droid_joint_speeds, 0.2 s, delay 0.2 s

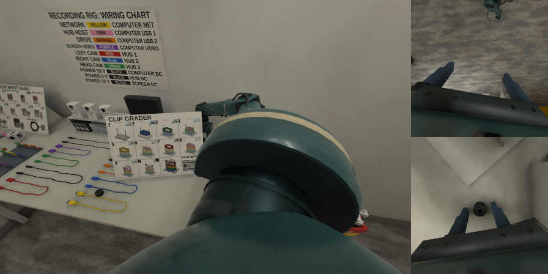R joints 47 74 -71 54 -85 65 -120, 374 -648 19, 0 0 -100, 99 11 0, 50. L joints 91 138 -85 140 -86 94 -88, 131 459 227, 0 0 -100, -100 0 0, 110. Torso joints 440. Base. Head -63 40. Camera 68 -76 578, 35 -68 -64, -89 -45 0

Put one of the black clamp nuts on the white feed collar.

[0.00, 0.00, 0.00, 0.00, 0.00, 0.00, 0.00, 0.78, 0.00, 0.00, 0.00, 0.00, 0.00, 0.00, 0.00, 0.00, 0.000, 0.000, 0.000, 0.00, 0.00, 0.00]
